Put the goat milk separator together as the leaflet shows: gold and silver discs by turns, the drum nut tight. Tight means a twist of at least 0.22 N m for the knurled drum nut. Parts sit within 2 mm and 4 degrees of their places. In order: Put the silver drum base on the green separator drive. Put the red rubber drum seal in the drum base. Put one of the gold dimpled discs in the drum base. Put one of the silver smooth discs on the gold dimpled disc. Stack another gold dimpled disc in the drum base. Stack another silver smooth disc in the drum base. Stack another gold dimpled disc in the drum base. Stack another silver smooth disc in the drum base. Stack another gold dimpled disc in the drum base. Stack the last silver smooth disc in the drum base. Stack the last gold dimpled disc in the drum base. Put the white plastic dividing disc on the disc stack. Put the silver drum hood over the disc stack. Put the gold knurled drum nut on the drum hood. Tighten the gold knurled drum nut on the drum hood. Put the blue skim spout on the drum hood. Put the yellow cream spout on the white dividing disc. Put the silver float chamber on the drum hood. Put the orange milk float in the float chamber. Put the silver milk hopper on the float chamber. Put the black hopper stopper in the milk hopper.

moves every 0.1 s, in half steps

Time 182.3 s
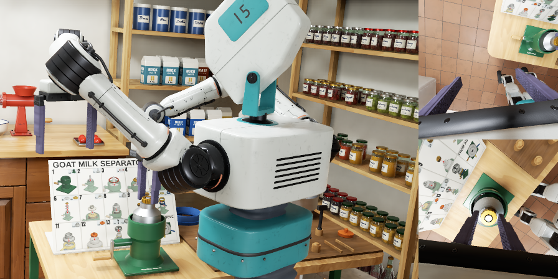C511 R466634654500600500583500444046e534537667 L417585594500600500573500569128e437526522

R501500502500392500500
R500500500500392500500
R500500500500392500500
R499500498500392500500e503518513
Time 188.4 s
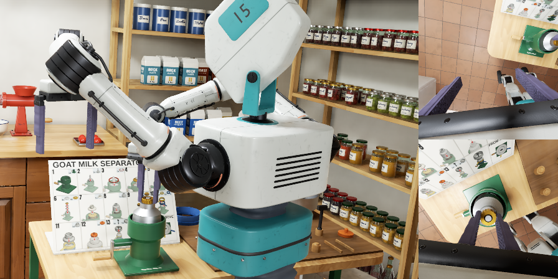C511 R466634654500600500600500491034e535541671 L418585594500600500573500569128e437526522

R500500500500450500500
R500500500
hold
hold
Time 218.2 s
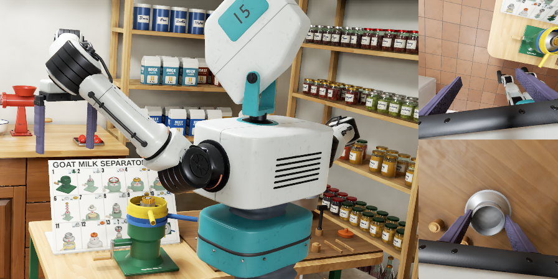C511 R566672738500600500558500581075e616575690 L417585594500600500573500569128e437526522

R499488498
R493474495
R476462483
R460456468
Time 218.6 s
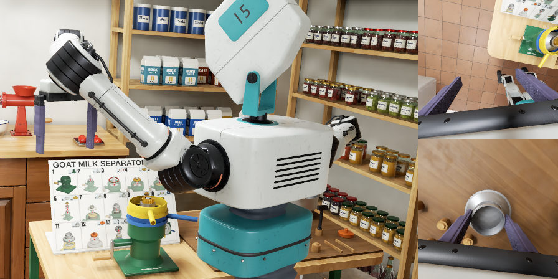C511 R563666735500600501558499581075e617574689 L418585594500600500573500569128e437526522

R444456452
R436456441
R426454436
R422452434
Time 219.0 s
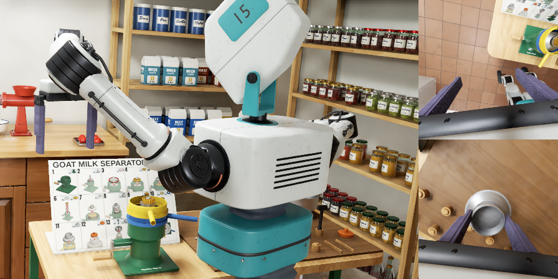C511 R548656722500600501558499581075e615571690 L418585594500600500573500569128e437526522

R420450438
R422452440
R422454440
R420454438
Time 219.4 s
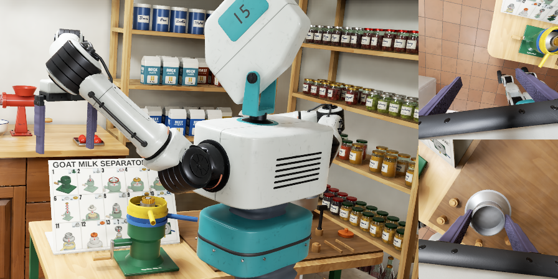C511 R531646709501600501558499581075e605567694 L417585594500600500573500569128e437526522

R422454437e440470512
R426454436e435466508
R426454436e433468505
R425456437e430472502
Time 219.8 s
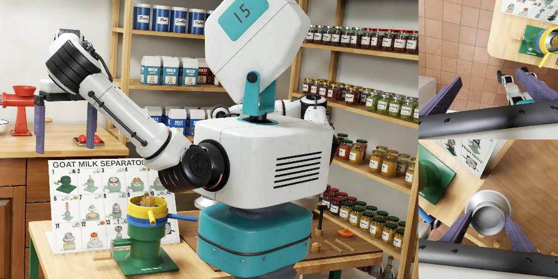C511 R514636694501600501558499581075e591560696 L417585594500600500573500569128e437526522

R426456439e426472497
R426454439e424468491
R423452436
R422454434
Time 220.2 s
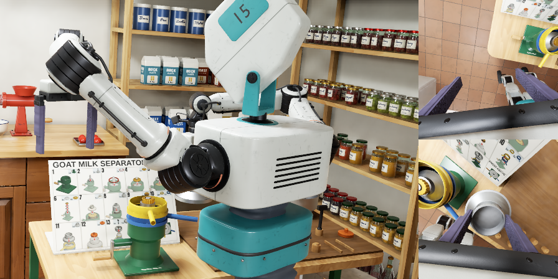C511 R498626680501600500558499581075e573553694 L417585594500600500573500569128e437526522

R422460437
R422466437
R418476435
R417486433
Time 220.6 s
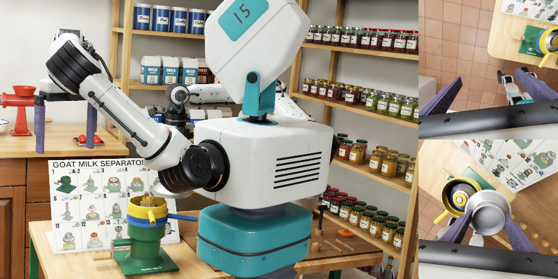C511 R480620666501600500558499581075e554549687 L417585594500600500573500569128e437526522

R422492437
R433494444
R451496460e453494466
R469496476
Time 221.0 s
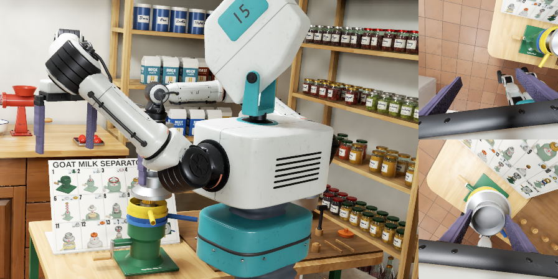C511 R467619655501600500558499581075e539548678 L417585594500600500573500569128e437526522

R487496490
R498498497
hold
hold
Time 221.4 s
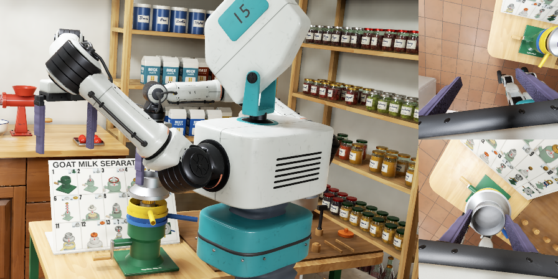C511 R466618654500600500558500581075e537548677 L417585594500600500573500569128e437526522

R498508501
R498518501
R500526503
R501530502
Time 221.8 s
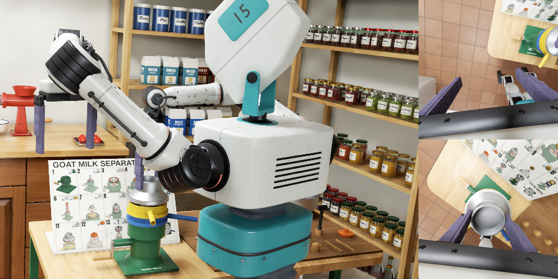C511 R466623655500600500558500581075e537550677 L417585594500600500573500569128e437526522

R501526502
R500518500
R499510498
hold
hold
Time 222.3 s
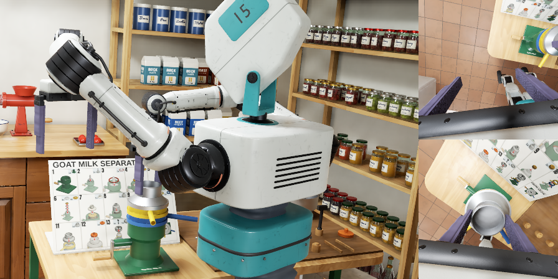C511 R466626655500600500558499581075e537551678 L418585594500600500573500569128e437526522

R499504498500500500517
hold
hold
hold
hold
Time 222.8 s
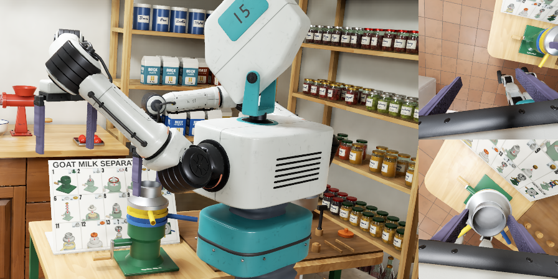C511 R466627654500600500558499581092e536552678 L417585594500600500573500569128e437526522

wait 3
R501500502500500500460
R501500502500500500460
R500500500500500500460
hold
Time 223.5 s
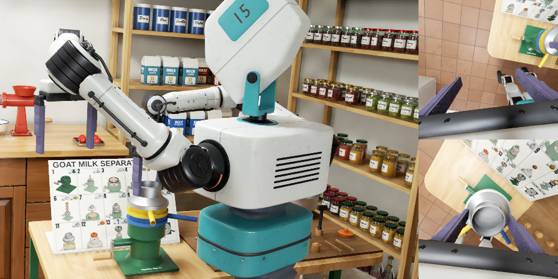C511 R466627655500600500558500581090e537552678 L417585594500600500573500569128e437526522

R500500500500500500460
R500500500500500500490
R502500499500500500490
R500498497500500500490
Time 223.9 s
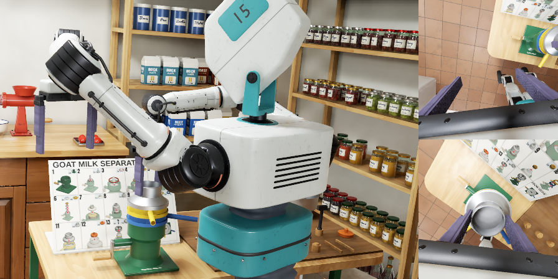C511 R466627654500600500559500581075e537552678 L417585594500600500573500569128e437526522

R500498497
R500498497
R500498497500500500517
hold
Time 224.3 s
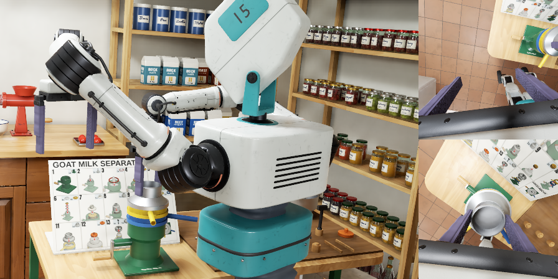C511 R466627654500600500558499581075e537552678 L417585594500600500573500569128e437526522

R500498500
hold
hold
hold
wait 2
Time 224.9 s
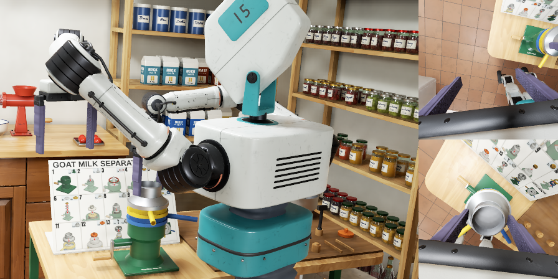C511 R466626654500600500559500581092e537551678 L417585594500600500573500569128e437526522

R500486500
R500472500
R501458502
R508456504500498500460
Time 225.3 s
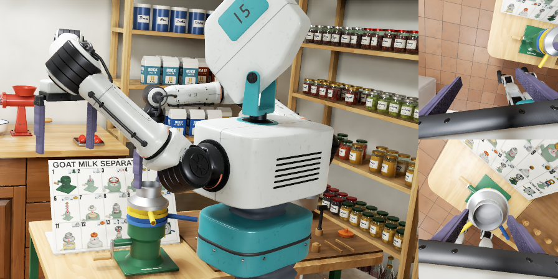C511 R466619654500600500558500581092e537549677 L417585594500600500573500569128e437526522

R524472514500498500460
R544494524499498498460
R569502535499498498500
R589502545500496500500
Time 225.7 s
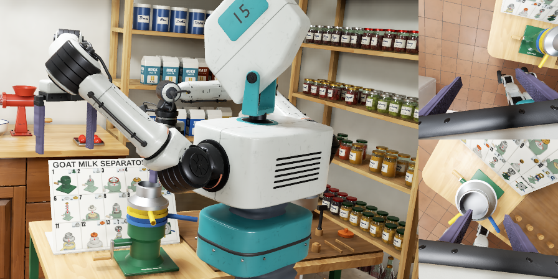C511 R478617660500600500557500582064e547547683 L417585594500600500573500569128e437526522

R597508548500496500460
R597514548499496498481
R596520547500496497500e594510528
R596524547500496497500e596512521
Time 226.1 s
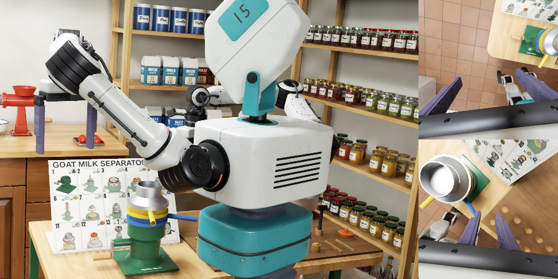C511 R499621671500600500554500584034e569549692 L417585594500600500573500569128e437526522

R597522545
R597520545499496498500
R596522547
R594522548500496497500
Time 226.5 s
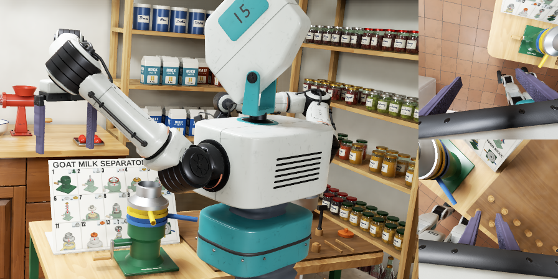C511 R520626681499600500552501585034e592555694 L417585594500600500573500569128e437526522

R596522544500496497500
R598520543500496497500
R596520547502496499500
R595520550502496499500
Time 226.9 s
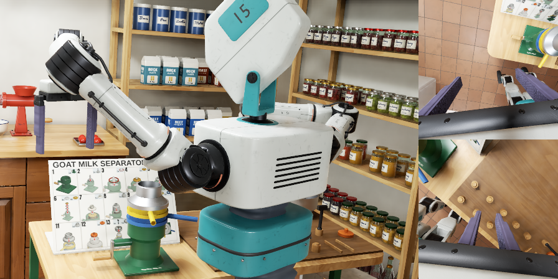C511 R541630692500600500549500587034e614564690 L417585594500600500573500569128e437526522

R595520550499496498500
R595518550499496498500
R595520550502496499500
R594522548502496499500
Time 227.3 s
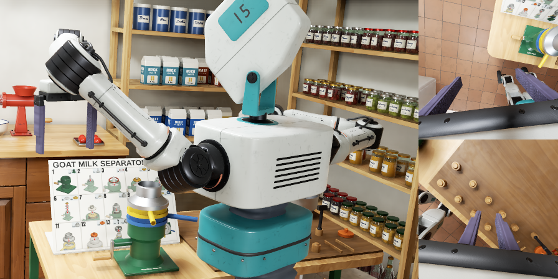C511 R563635703499600500546500589034e632574680 L417585594500600500573500569128e437526522

R594522548500496497500
R595522550500496497500
R595522550502496499500e538532455
R600520549502496499500e531534458
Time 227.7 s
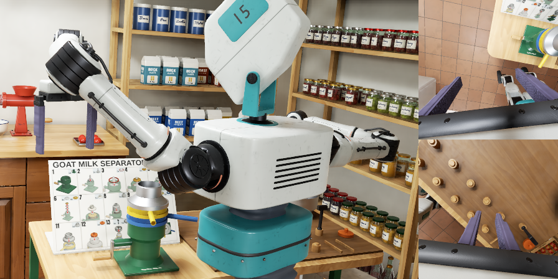C511 R584640713500600500543500590034e642580669 L417585594500600500573500569128e437526522

R597520545e526530462
R596520544500496500500
R597524545
R597524548502496499500
